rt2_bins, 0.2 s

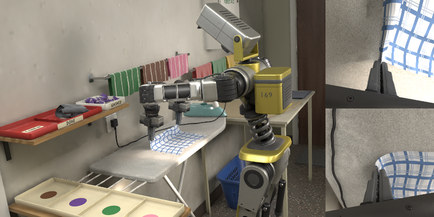R 526 -195 944, 15 1 -99, -99 0 -15, 2. L 527 73 942, 15 0 -99, -99 -1 -15, 2. Base. Camera -519 1483 1513, 55 -80 -24, -84 -54 -10

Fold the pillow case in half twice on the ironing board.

0 111 129 137 128 110 128 254 111 130 136 128 112 128 253 128 128 128
